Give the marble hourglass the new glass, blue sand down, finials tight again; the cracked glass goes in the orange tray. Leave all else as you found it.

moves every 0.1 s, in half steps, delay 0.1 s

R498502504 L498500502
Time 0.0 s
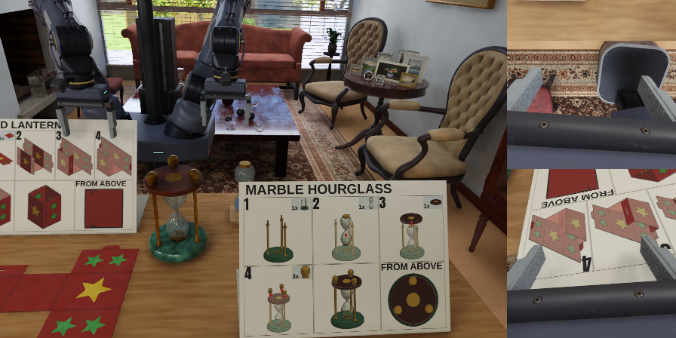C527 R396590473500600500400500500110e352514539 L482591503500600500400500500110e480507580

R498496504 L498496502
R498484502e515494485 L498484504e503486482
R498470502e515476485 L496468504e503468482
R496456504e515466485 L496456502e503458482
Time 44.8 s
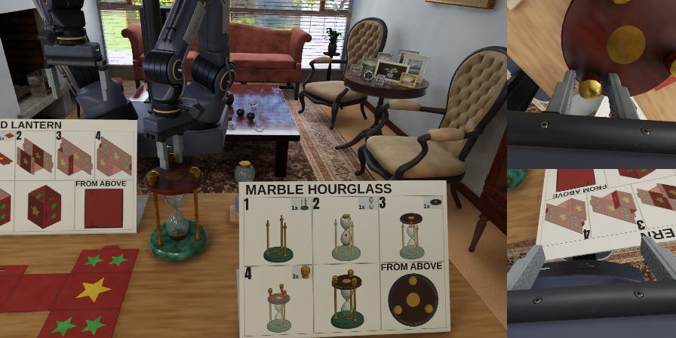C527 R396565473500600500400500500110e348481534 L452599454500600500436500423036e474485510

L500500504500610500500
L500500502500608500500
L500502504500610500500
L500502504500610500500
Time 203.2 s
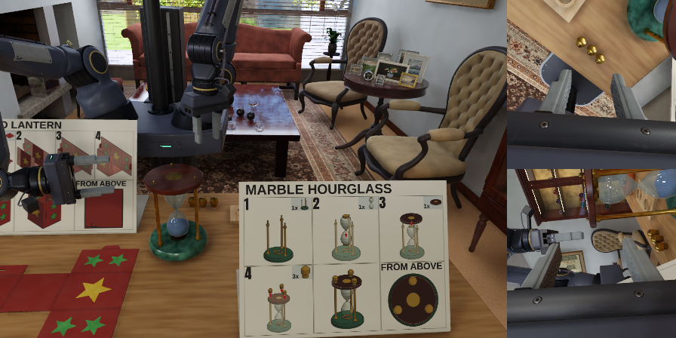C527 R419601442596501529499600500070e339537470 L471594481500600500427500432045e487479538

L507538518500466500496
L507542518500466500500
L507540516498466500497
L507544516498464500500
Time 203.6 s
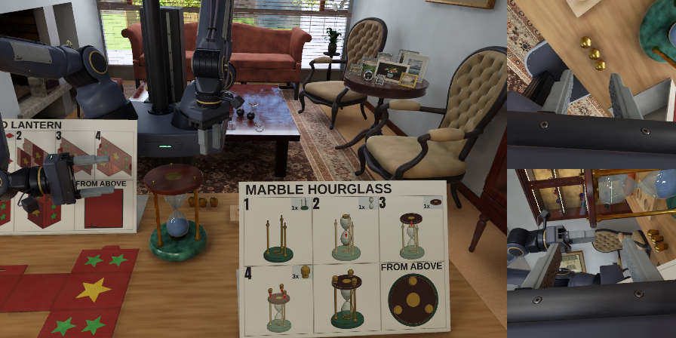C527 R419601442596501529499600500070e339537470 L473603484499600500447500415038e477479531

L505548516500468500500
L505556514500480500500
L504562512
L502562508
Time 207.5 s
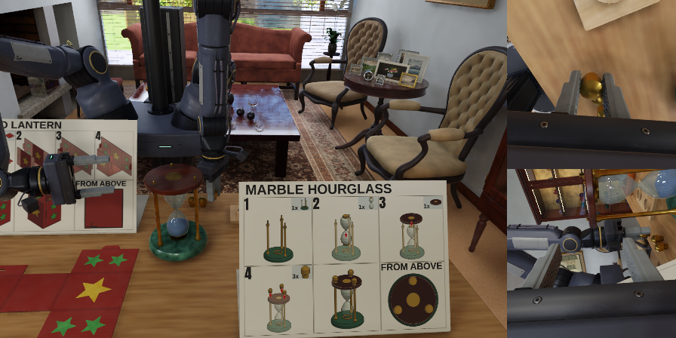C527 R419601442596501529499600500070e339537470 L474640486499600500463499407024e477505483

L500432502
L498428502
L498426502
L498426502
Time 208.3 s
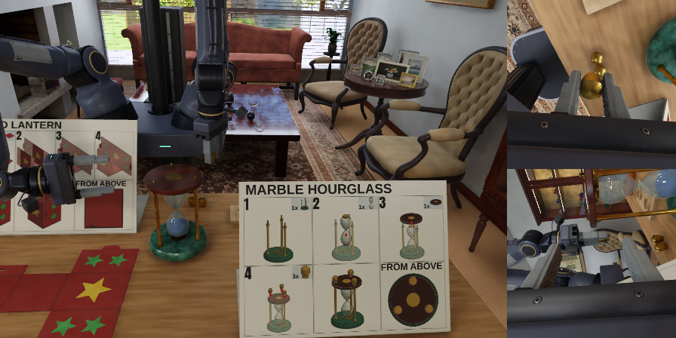C527 R419601442596500529499600500070e339537470 L472609486499600500464500407024e469481522

L492442490500476498500
L490448488498470498500
L490456488498470498500
L491456486500470498500
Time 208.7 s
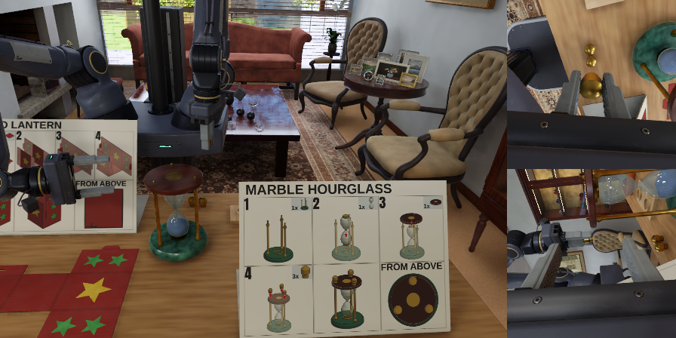C527 R419601442596500529499600500070e339537470 L471598483499600500480500402024e470478535

L488454488500470498500
L489458486498470500500
L489466482498470500500
L487478476500468500500
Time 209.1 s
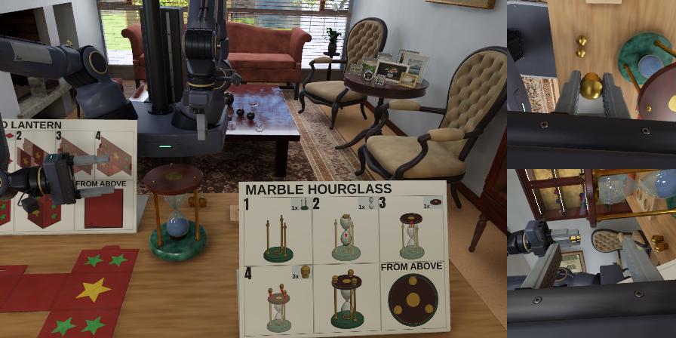C527 R419601442596501529499600500070e339537470 L468590478500600500503500400024e467477540

L483486469500466500500
L481492465500464500500
L481496463498464500500
L483498463498464500500
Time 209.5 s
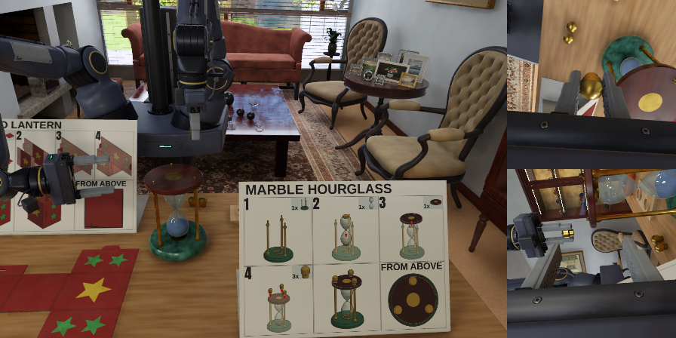C527 R419601442596501529499600500070e339537470 L464587470500600500529500404024e458478536

L483500463498464500500
L483500461500464500500
L481500461500464500500
L481500461498464500500
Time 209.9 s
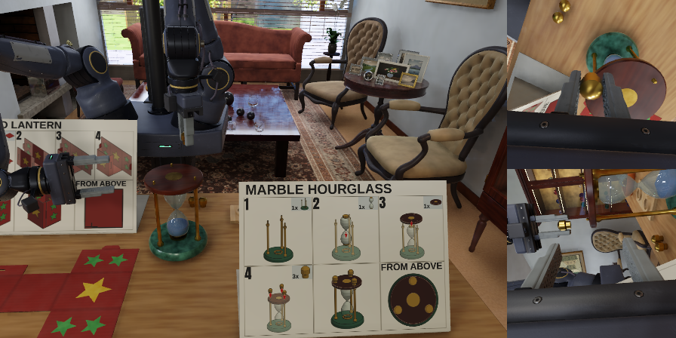C527 R419601442596501529499600500070e339537470 L460587461500600500553500416024e448482529

L481498463498464500500
L483496463500464500500
L483498461500464500500
L483500459498464500500
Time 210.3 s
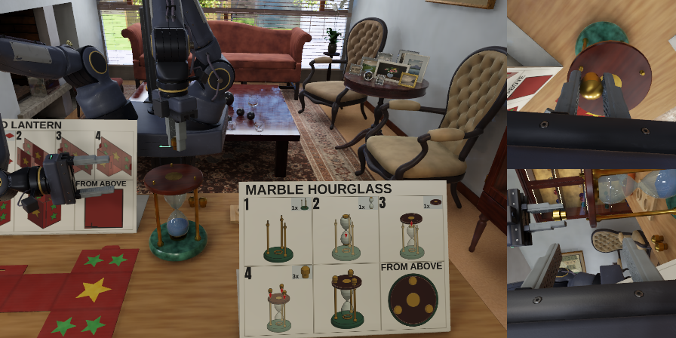C527 R419601442596501529499600500070e339537470 L456587452500600500575500433024e440486522

L483500461498464500500
L483500461500464500500
L483500461500464500500
L483500463498464500500
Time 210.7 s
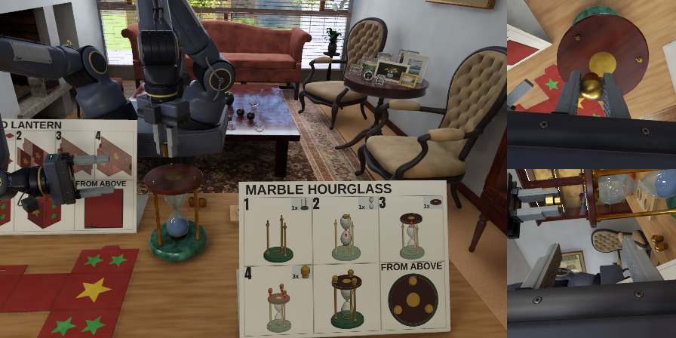C527 R419601442596501529499600500070e339537470 L452587443501600501590500456024e433492515

L481500463498464500500
L483502465498464500500
L487506472500464500500
L493510482500464500500
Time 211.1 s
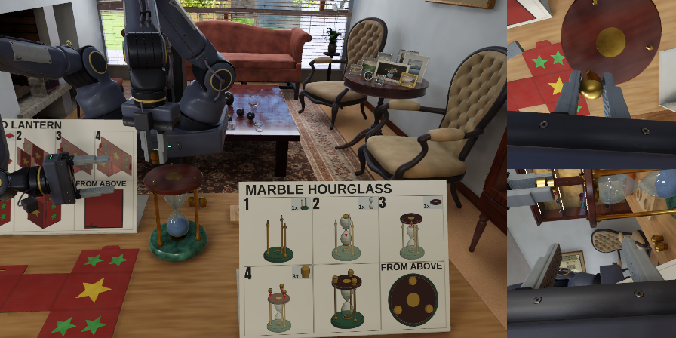C527 R419601442596501529499600500070e339537470 L448587434501600500598499482024e428498509

L494514490498466500500
L498510498498478500500
hold
hold
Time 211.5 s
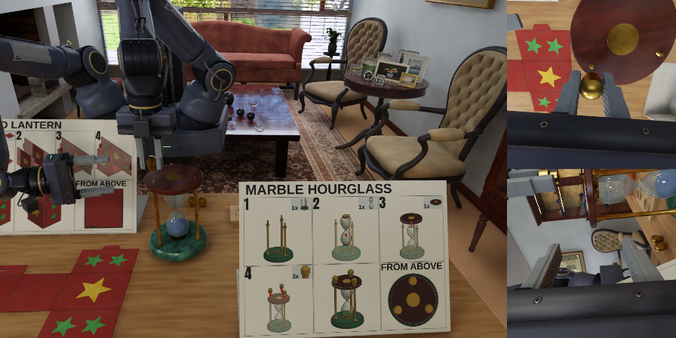C527 R419601442596501529499600500070e339537470 L447590432501600500600499502024e424502506

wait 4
L502498504
hold
hold
hold
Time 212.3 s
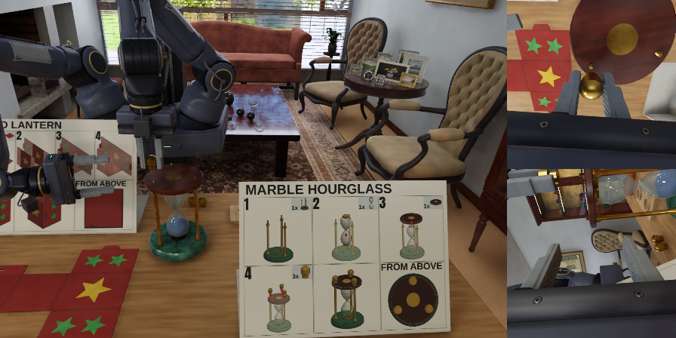C527 R419601442596501529499600500070e339537470 L447589432500600500600500501024e424501506

L502510502
L502520502
L502524504
L502522504
L500518504
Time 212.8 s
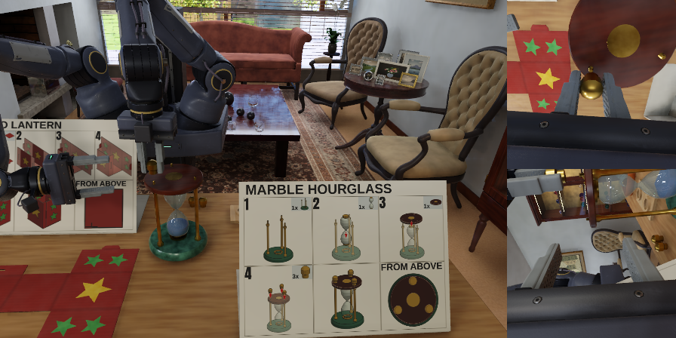C527 R419601442596501529499600500070e339537470 L447593432501600500600499501024e424503505

L502514504
L502512504
L502510504
hold
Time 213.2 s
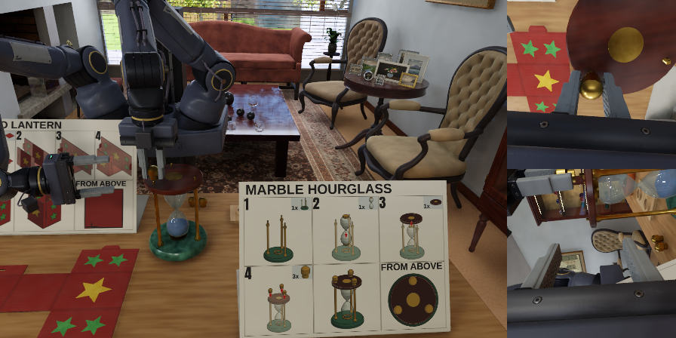C527 R419601442596501529499600500070e339537470 L447596432500600500600500501024e424504504

hold
hold
L502502502
L502504502
hold
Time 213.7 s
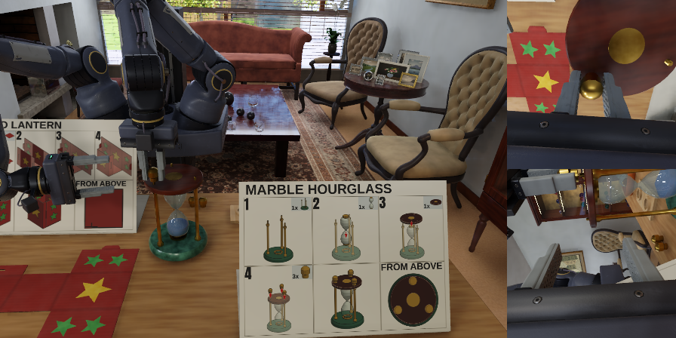C527 R419601442596501529499600500070e339537470 L447597432501600500600499501024e424504504

L502504504
hold
L500504504
L502504504
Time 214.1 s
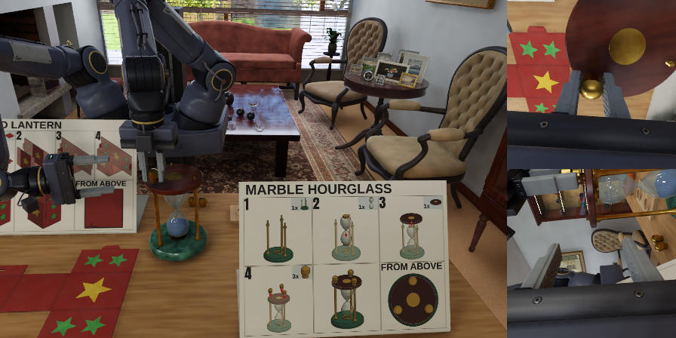C527 R419601442596501529499600500070e339537470 L447598432500600500600500501024e424504503

L502504502
L502504502
L502504504
hold
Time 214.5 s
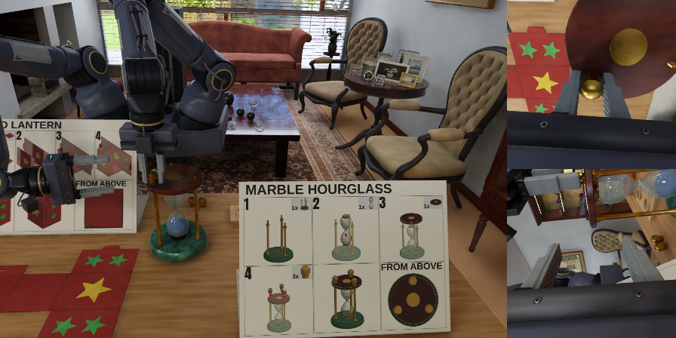C527 R419601442596500529499600500070e339537470 L447599432500600500600500501024e423504503

hold
L502502504500514500500
L502502504500530500500
L502504504500548500500
L502504504500562500500
